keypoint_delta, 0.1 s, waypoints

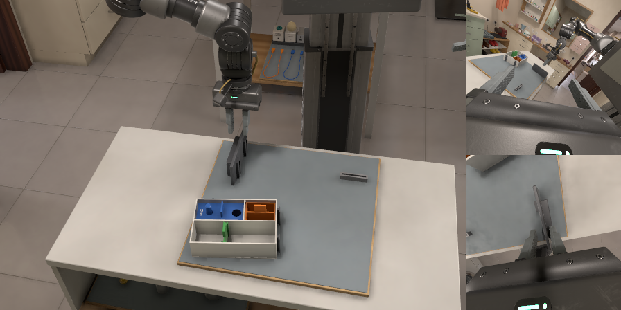R -46 939 1073, -3 99 -11, -97 0 23, 26. L 474 773 1053, -99 7 -13, -14 -27 95, 110. Camera 1918, -4 69 72, 100 6 0

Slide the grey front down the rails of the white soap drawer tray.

R499519499500499497500500497 L499500499
